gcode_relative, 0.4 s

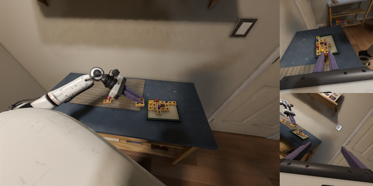R 314 -398 244, 81 58 -7, 56 -72 40, 128. L 448 244 97, 35 -72 -60, -90 -43 -1, 16. Base. Head 33 46. Camera 138 44 526, 59 38 -71, 54 -84 0

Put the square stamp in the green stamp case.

T2 G91 G1 X-1.7 Y-55.4 Z-5.5 A-0.3 B-0.2 C-3.1 S0.4
